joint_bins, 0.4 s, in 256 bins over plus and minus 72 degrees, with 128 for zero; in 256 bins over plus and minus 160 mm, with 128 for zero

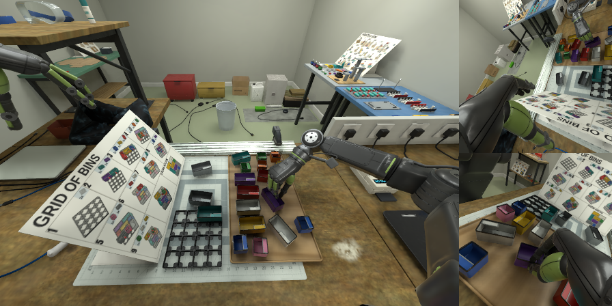R joints 74 52 -87 88 127 -80 -70, 392 -193 47, -31 4 -95, -22 97 11, 0, tips 15 39 124, 16 54 126, 6 44 74, -10 40 66, -21 39 59. L joints 95 67 -43 96 108 -105 -8, 397 336 387, 0 0 -100, -69 72 0, 96, tips 15 12 123, 21 -106 124, 4 -106 125, -13 -107 122, -28 -104 102. Torso joints 469. Base. Camera 105 -2 542, 72 -3 -69, -4 -100 0

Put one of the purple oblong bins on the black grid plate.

131 129 130 130 129 125 131 2 129 132 127 128 123 126 128 128 126 128 128 126 128 128 126 128 128 128 128 128 128 128 255 128 128 128 128 128 128 128 128 128 128 128 128 128 128 128 128 128 128 128
